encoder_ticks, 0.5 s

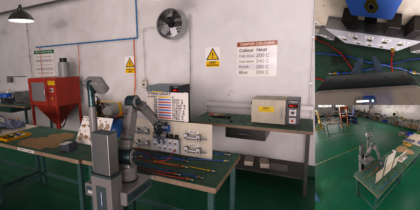R joints -15 17 -19 118 40 21 -51, 588 15 950, 49 12 -86, 24 -97 0, 29. Torso joints 455. Base. Camera -1316 -1062 1625, 85 50 -16, 50 -87 -3
1882,2240,1835,3393,2508,2284,1468,29,455,0,0,2048

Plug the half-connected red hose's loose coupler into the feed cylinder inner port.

1841,2254,1922,3389,2539,2291,1371,32,455,0,0,2048
